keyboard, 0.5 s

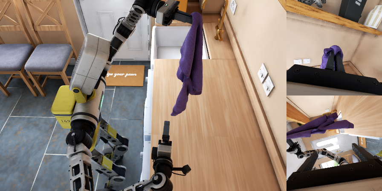R 59 741 412, 15 17 97, -3 98 -17, 110. L 161 420 705, 88 9 -46, -47 0 -89, 5. Base. Camera 1998, -3 77 64, 100 4 0

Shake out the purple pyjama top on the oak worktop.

L> d2 f70 w19 x2
